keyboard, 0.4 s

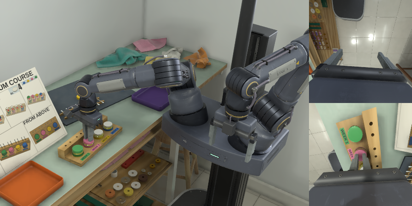R -208 920 1241, 0 100 0, -78 0 62, 12. L 260 714 932, 0 100 0, 79 0 -61, 110. Base. Camera 977, 3 52 85, 100 -5 0

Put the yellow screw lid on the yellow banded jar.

R> a11 r21 w50 q11 z40
